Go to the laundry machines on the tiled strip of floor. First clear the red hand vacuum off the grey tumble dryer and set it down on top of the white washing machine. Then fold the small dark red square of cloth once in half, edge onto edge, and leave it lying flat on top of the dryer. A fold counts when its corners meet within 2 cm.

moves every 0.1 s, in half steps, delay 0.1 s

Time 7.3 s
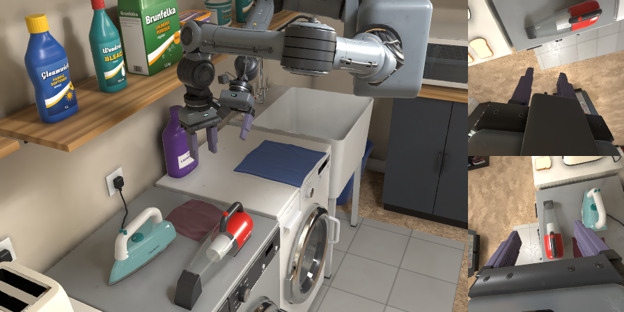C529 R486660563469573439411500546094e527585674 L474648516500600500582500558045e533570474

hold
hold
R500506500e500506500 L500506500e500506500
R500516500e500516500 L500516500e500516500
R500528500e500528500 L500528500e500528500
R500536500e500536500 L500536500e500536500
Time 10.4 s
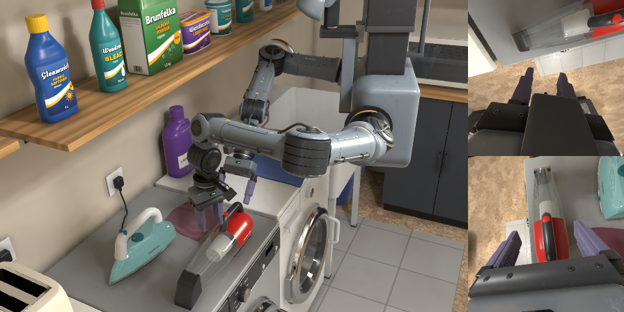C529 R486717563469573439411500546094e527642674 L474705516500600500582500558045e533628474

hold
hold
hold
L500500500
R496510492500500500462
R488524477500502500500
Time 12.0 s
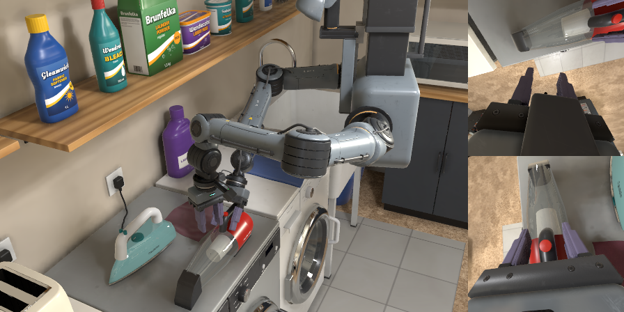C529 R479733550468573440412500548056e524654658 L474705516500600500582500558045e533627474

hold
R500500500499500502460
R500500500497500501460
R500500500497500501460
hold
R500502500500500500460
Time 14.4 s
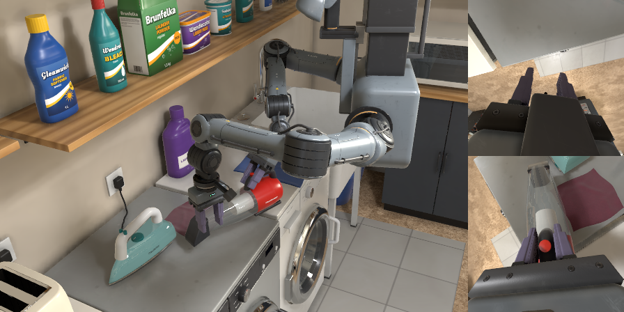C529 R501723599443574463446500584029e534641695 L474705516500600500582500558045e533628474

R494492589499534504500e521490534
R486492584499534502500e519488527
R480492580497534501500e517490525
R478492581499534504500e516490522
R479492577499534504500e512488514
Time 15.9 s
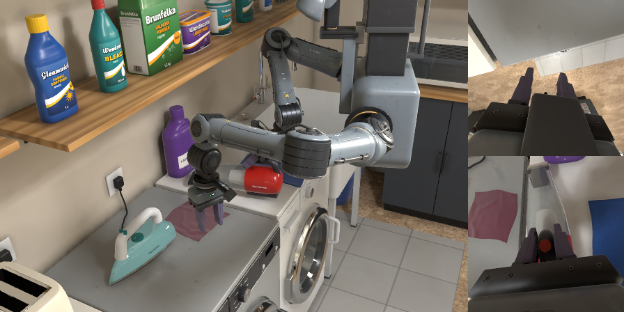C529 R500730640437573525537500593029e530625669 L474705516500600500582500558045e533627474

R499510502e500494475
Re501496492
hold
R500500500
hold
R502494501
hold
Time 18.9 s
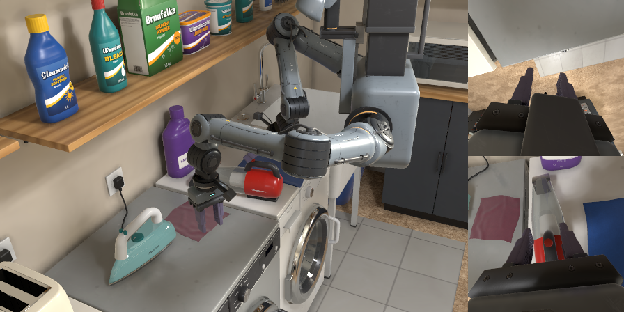C529 R502717639437573526540502592048e538608665 L474705516500600500582500558045e533628474

R482468486487528496500e523468495
R479484487485530495500e506490500
R476496488485530495500 L495502509500506500500
R475500488485530495500 L491506522500514500500
R475504488485530495500 L485510535500524500500
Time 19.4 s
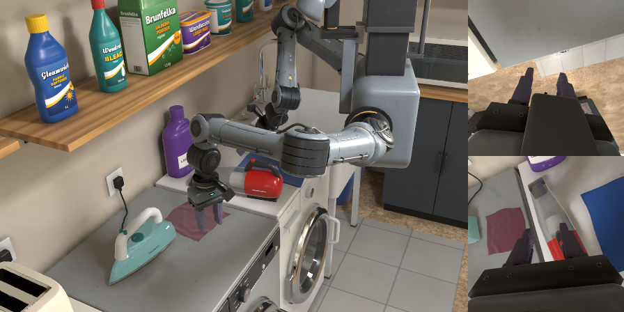C529 R496712635449580531564511576048e540606665 L473706518500600500584500554045e531627476

R474504489487530496500 L479510546500530500500
R475504488487530496500 L476512549500532500500
R475502488484530497500 L475512551500534500500e470484541
R476504488484530497500 L475512551500534500500
R476504488485532495500 L475514551500534500500
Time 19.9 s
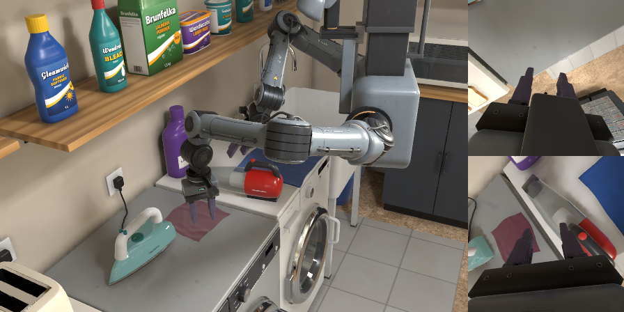C529 R489714632462587533584517552048e537611664 L466709532500600500597500525045e522624487

R475504486485532495500 L475514551502534501500
R473504485487530496500 L475512551502534501500
R475504486487530496500e490516491 L475512551500534500500
R475506486484530497500e490516493 L476512549500534500500
R473508485484530497500 L475512551500534500500
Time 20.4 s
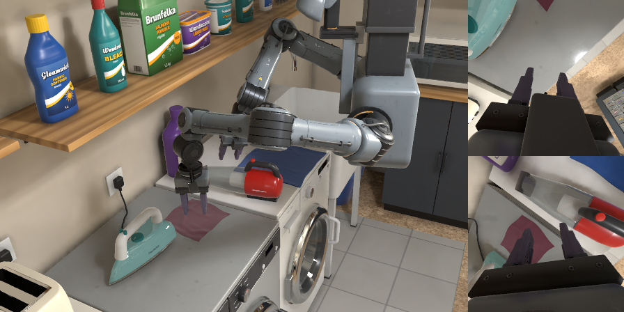C529 R482715628475592529596519522048e533616662 L459713546500600500600500492045e514623500

R473510485485530495500 L475514551500534500500
R473514485485530495500 L475516553499534502500
R475518486484530497500 L475516553499534502500
R476524484484530497500 L473524558500536500500
R471528484487530496500 L470534562502534501500e473528563
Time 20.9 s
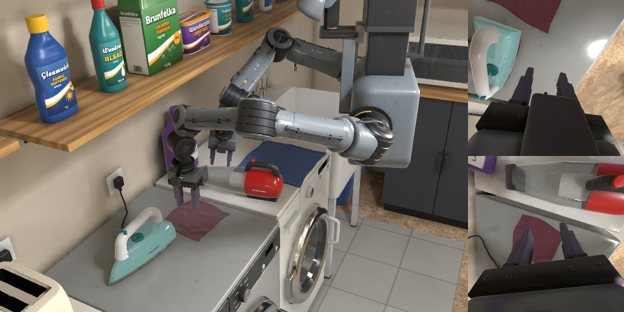C529 R474720623488597520598515487048e529625660 L451719563500600500590500456045e507625516

R471538484487530496500 L469544564502528501500e472540567
R472550483484532497500 L470552562500524500500e475546570
R472560483484532497500 L472560560500516500500e478554567
R470566482484530497500 L475566553499508502500e482558562
R471568480484528497500 L477568545
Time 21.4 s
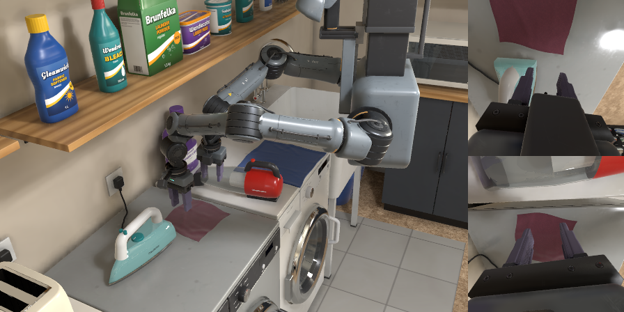C529 R467734619496600509591507459048e525640655 L444733577500600500581499442045e500638535

R471566484487528496500 L480566544
R476554488489524496500 L485554535e497554549
R482538490492518499500 L488540525e497546535
R489520494496510501500 L491522514
R497508497
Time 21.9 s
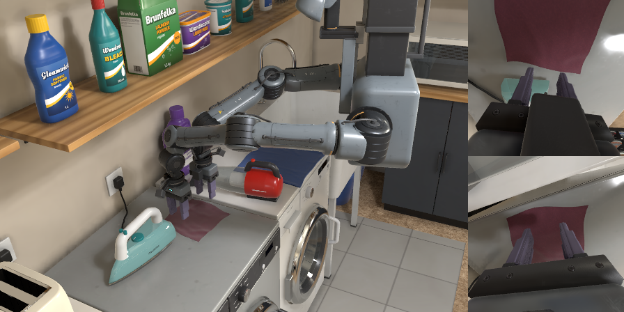C529 R461747616500600500581500442048e524654648 L440746586500600500581500442045e499651548

hold
L501500498
R500500500500500500496 L501502498
R500514500 L502516501
R502534501 L506536502
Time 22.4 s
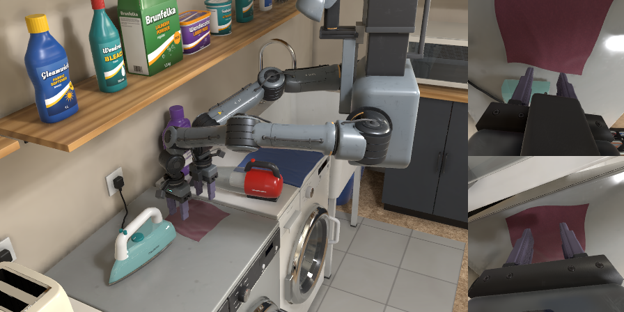C529 R461748616500600500581500442048e524655648 L440747586500600500581500442045e499652548

R504546501 L508548501501500498500
R502548501500498500500 L506552500
R499542502 L504546501
R500534500 L502536501
R500520500 L499520502
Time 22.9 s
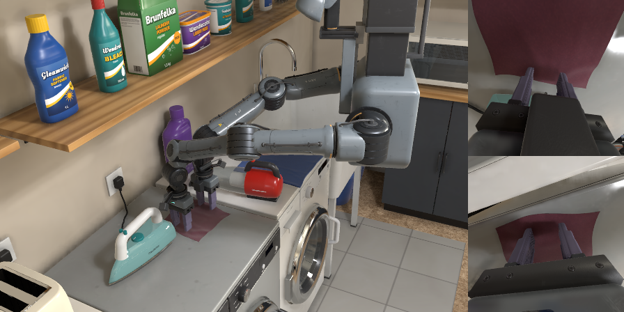C529 R461760616500600500582500442044e525663645 L441760586501600500581499442045e500660550

hold
hold
hold
hold
R500502500
R500506500 L500504500501498503500
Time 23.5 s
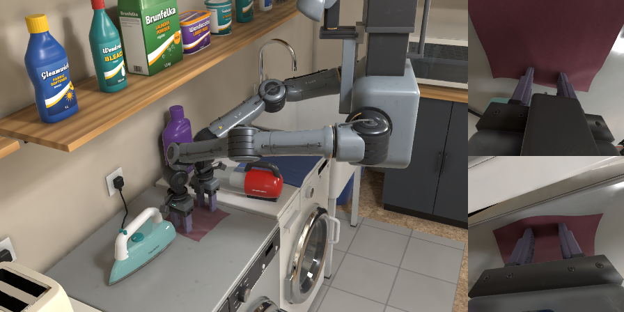C529 R461761616500600500582500442044e525664645 L441761586501600500581500442045e500661550

R500510500498500499500 L502510501
R500512500 L502512501
R502500501500500500500 L500500500
L503500499
hold
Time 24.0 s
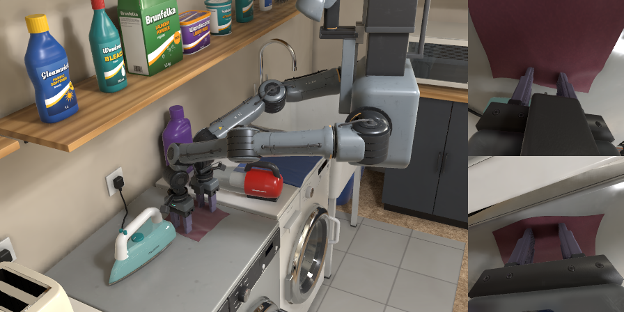C529 R461761616500600500582500442044e525664645 L441761586500600500582501443045e499661549

hold
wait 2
R500504500 L500504500
R500506500 L502506501
R500508500 L502506501
hold
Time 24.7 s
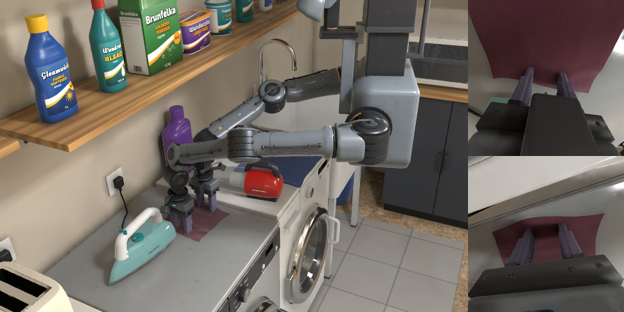C529 R461761616500600500582500442044e525664644 L441761586499600500582501443045e499661549

hold
R503506499500500500494 L502506501500500500494
hold
hold
hold
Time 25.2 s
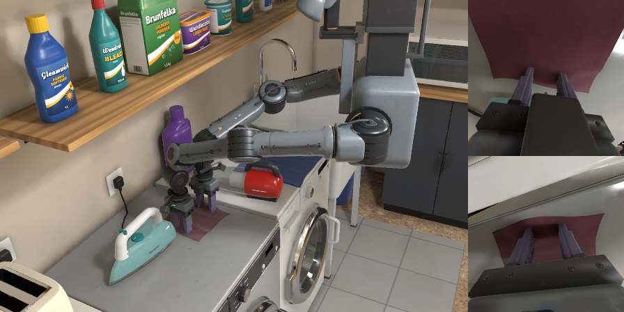C529 R461761616500600500582500442044e525664644 L441761586500600500582500443045e500661550

L502506501500502500504
R503508499500500500494 L502506501500502500504
L502506501500500500504
R504506499500500500494 L504506499500500500504
L504506499500500500504
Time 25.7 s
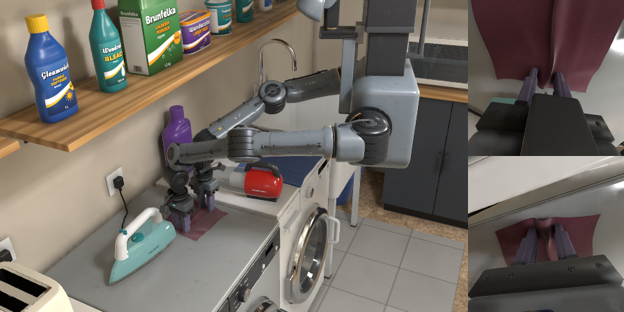C529 R461761616500600500582500442027e525665644 L441761586499600500582500442027e500661550

R503508499498500499494 L504506499500500500504
L502506501500500500504
R504508499500500500494 L502506501501500498504
L504506499501500498504
R504508499500500500495 L504506499500500500504
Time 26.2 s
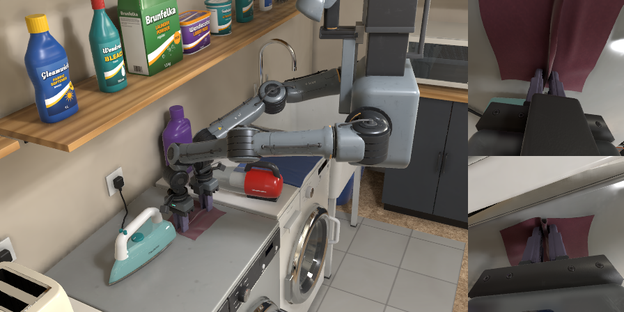C529 R461761616500600500581500442015e525665644 L441761586500600500582500442015e500661550

L504506499500500500504
R504508499500500500497 L504506499500500500504
L504506499500500500504
R504508501500500500497 L504506499500500500504
hold
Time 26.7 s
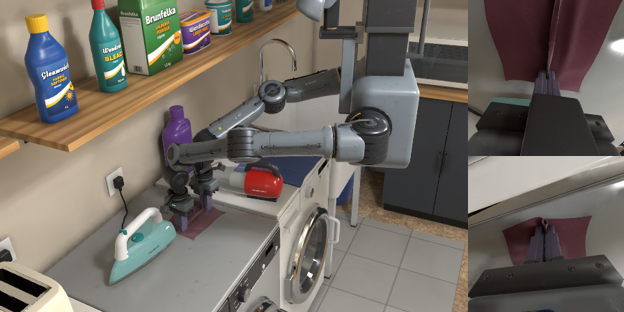C529 R461761616500600500581500442003e525665644 L441761586499600500582501443003e499661549

L504506499501500498504
hold
hold
R504488499 L504486499
R504466499 L505466497
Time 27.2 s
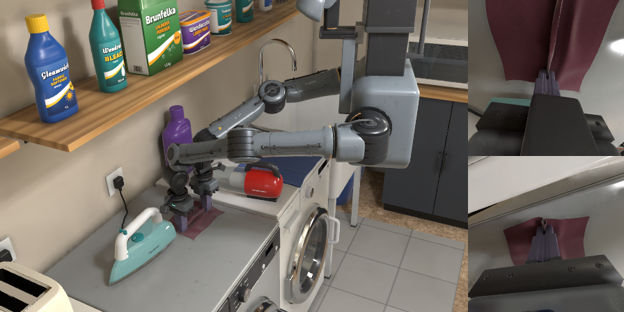C529 R461761616500600500581500442003e525664645 L441761586500600501582501443003e499660549

R501450498500500500497 L501450498
R500446500 L501446498
R503446499 L503446499
R504448499500500500504 L503450497
R508454494501500503500 L508454494501500503500
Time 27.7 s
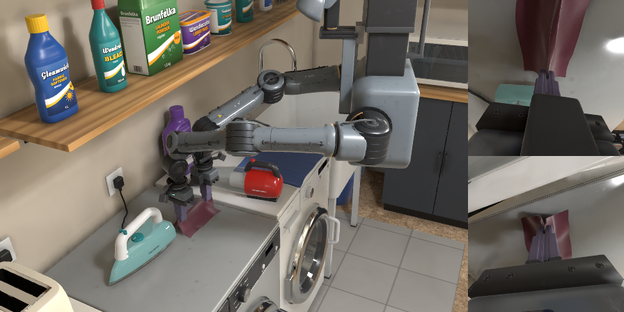C529 R462748616500600500581500442002e524654650 L442747586500600501582501442003e499651544

R514464490504500506500 L514466490504500508500
R525494483510500509500 L523494482507500511500
R530520478510500514500 L530520478510500514500
R533530477510500516500 L533530477512500514500
R532530479512500516500e500502494 L532530479513500517500e513510414
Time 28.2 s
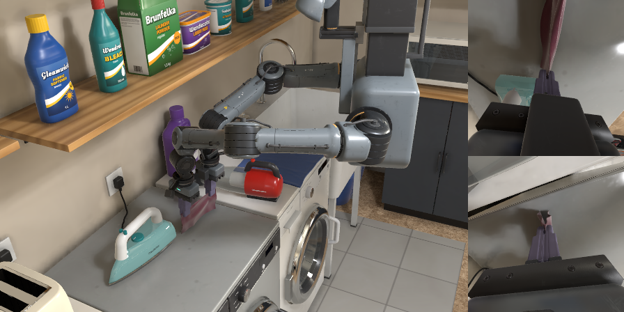C529 R467745611491599506581511442002e524650655 L448745582490599506581512443003e500648523

R530530478512500516500e500502487 L530530478513500517500e516506425
R533530477512500514500 L531530476512500514500e518512430
R532530479512500514500 L532528479512500514500
R530526478512500516500 L531526476512500516500
R530526478512500516500 L530526478512500516500
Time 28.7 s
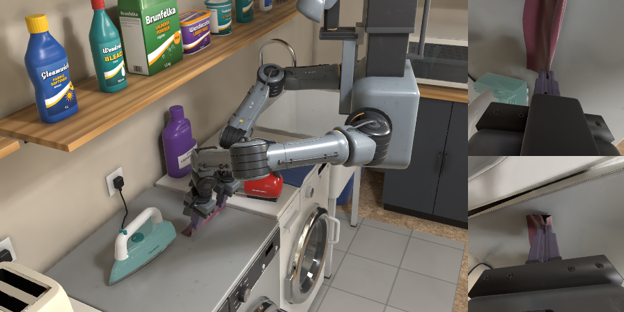C529 R476753605476595517578530445002e524653649 L456753576475595518578531445003e505652504

R530526480512500516500 L530526478512500516500
R527522481510500514500 L528522480510500514500
R522518484509500511500 L522518484509500511500
R511510491 L511510493
L503504499501500503500
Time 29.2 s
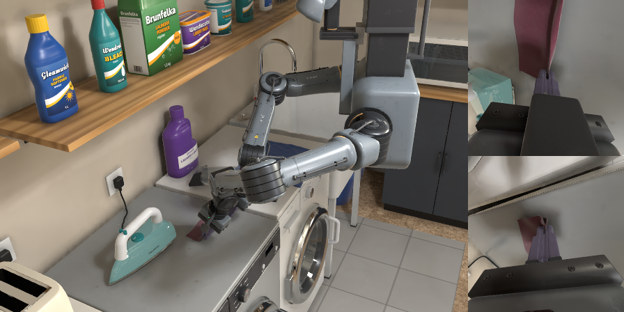C529 R483759600464590525573544448002e525657641 L463759570463589526573545449003e511657492

hold
hold
L501500498
hold
hold
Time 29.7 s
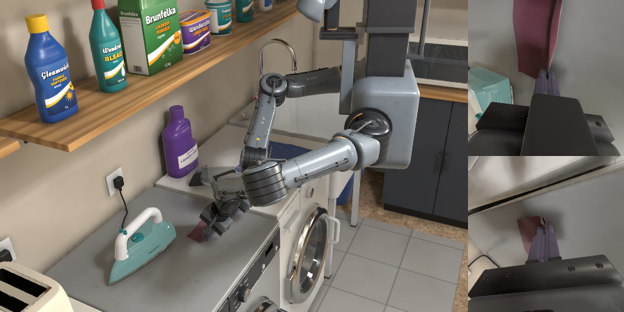C529 R483759600464590526573545448002e525657641 L463759571463589526573546449003e511657492

hold
R500500500500500500516 L500500500500500500515
hold
hold
hold
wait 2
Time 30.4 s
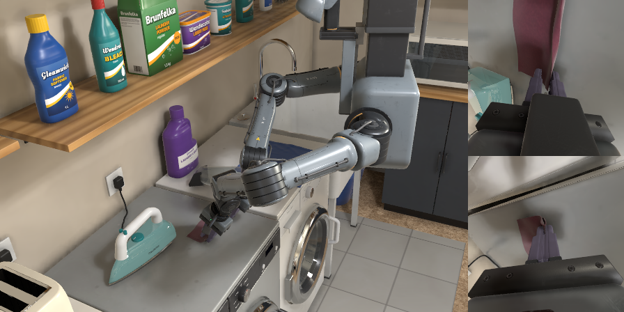C529 R483759600464590526573545448002e525657641 L463759571463589526573546449018e511657492

hold
hold
hold
hold
R505494497497500495500 L503494497497500495500
R511482493492498487500 L509482492490502486500
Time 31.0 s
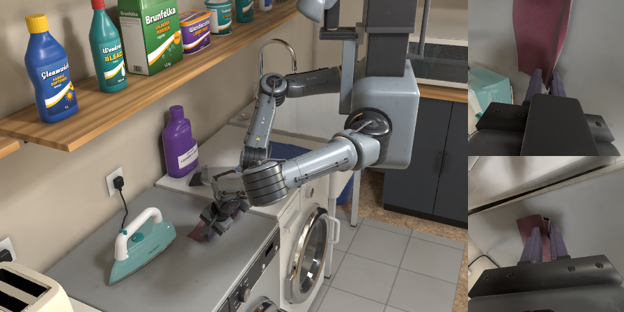C529 R484758600465590525574543448018e525656641 L464758570464590526574544449018e511656492

R511478493487498481500 L508478494485502481500
R503482499484500478500 L503482499482500477500
R497488501483500475500e496488539 L497490503481500475500
R489494507481500475500 L489496507481500473500
R486504510483500475500 L485502508483500475500
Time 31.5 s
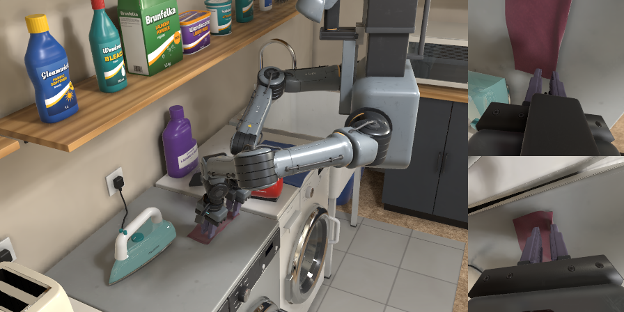C529 R484754600485598510580519444018e524653651 L464754570485598511580519443018e505651505

R488514511484500478500 L486510510484500478500
R492520506488500484500 L493520508487500483500e480500569
R494524504493500489500 L496524505491500489500e487508546
R498526499496500494500 L497524501496500494500e493514523
R500524500497500497500 L500526500497500497500
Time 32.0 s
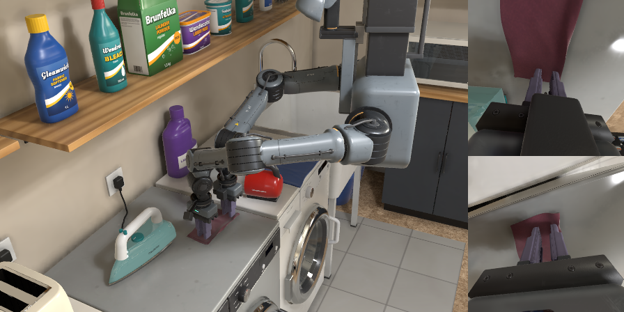C529 R482760601499600501582502443018e524659653 L462759572499600501582501442018e500653519

R497516501499500497500 L497516501
R497508501 L497508501
R500494500 L501492498
R504474499 L504474499
R503456497 L503456499
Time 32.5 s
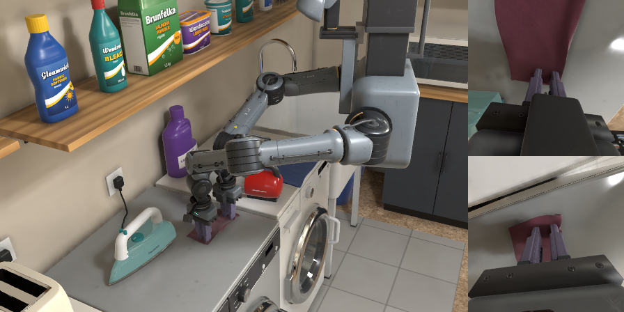C529 R482757601500600500582500443018e524658653 L462757572499600500581500442018e500653520

R503446499 L501444496
R503448499 L503448497
R503458497 L503460499
R503472499 L503474499
hold
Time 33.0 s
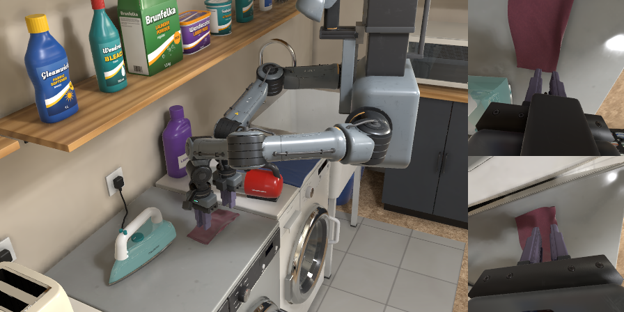C529 R483747601500600500582500443018e524651656 L462747571499600500581501442018e501646516

hold
hold
R506482496500500500540 L506480496501500498540
R511460491500500500540e503466505 L512458489501500498540
R520440483500500500540e506442500 L519440481500500500540e514460471
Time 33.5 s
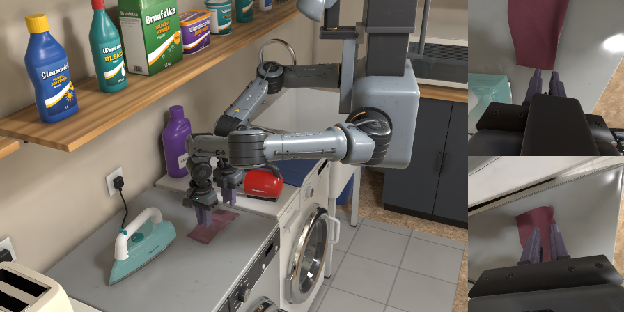C529 R484742600500600500582500443018e524648656 L464742570500600500581500442018e502644514

R530430478500500500540e509436499 L526430473500500500540e521454462
R538428472500500500540e513432494 L529426461500500500530
R545430470501500498529e513440492 L532430452
R547436467e514448490 L532438447e536456448
R542446467e517448487 L529448450e536458455
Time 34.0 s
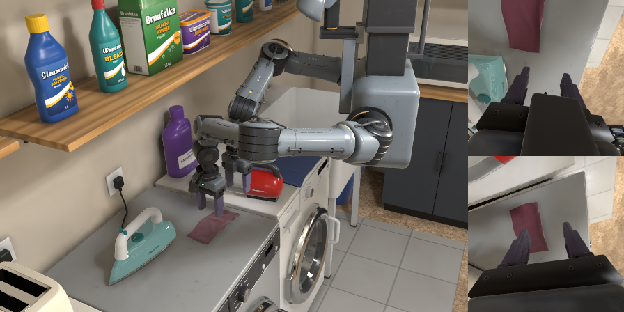C529 R495723592499600500582500442058e527631655 L472723559499600501581501442061e511631500

R533460477e514460488 L523460461
R522474484 L515474473
R511488493 L506488487
hold
R500500500
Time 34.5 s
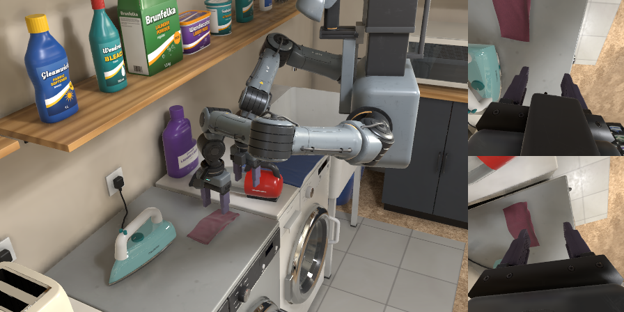C529 R500717589500600500582500442060e529625653 L475716552500600501581501442061e515628494

hold
hold
hold
hold
hold
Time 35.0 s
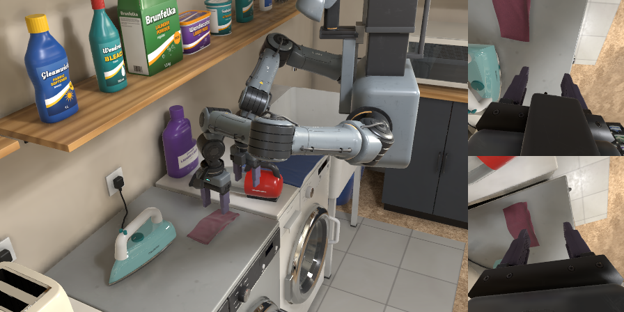C529 R500717588500600500582500443060e529625653 L475716552500600500581500442061e515628494

hold
hold
hold
hold
hold
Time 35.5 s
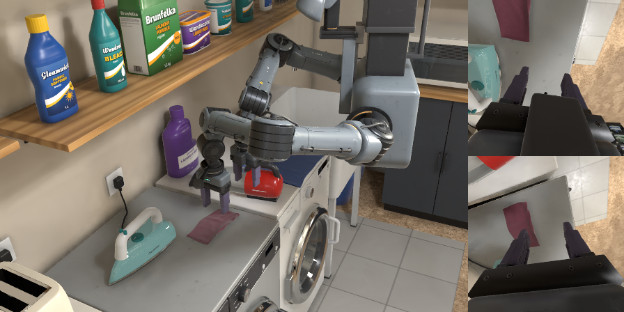C529 R500717588500600500582500443060e529625653 L475716552500600500581500442061e515628494

done
